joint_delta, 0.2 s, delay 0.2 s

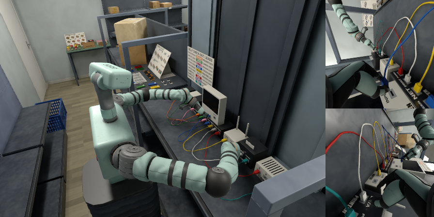R joints 76 62 -89 94 93 -15 -53, 582 -159 90, 71 0 -71, -1 100 0, 14, tips 12 20 105, 13 58 105, 5 36 62. L joints 57 50 -47 98 82 -54 -37, 578 112 155, 71 1 -71, -1 100 0, 7, tips 15 -26 104, 14 -53 105, 6 -37 53. Torso joints 387. Base. Camera -13 -774 882, 27 80 -53, 93 -36 -7

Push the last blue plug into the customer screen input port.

R500500500500501500499501t500500500i500500500m500500500 L473476497466459551423493t499486495i502515494m500500500 B500500500
